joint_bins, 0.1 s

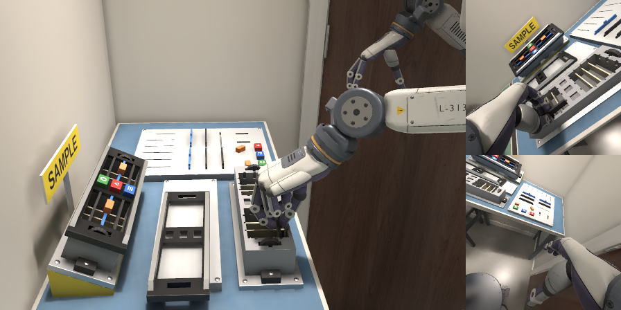R joints 15 12 -49 126 22 -94 21, 332 44 138, -20 2 -98, 71 69 -13, 96, tips 15 -12 123, 21 106 124, 4 106 125, -13 107 122, -28 104 102. L joints -64 8 45 126 22 -44 37, 116 532 55, 2 2 -100, -58 -81 -3, 5, tips 15 -38 124, 24 -58 125, 6 -57 125, -10 -43 56, -22 -41 51. Torso joints 830. Base. Camera -352 943 470, 74 -51 -44, -56 -83 1

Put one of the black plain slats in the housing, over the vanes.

128 128 128 128 128 128 128 255 128 128 128 128 128 128 128 128 128 128 128 128 128 128 128 128 128 128 128 128 128 128 29 128 131 128 128 128 128 128 128 128 128 128 128 128 128 128 128 128 128 128
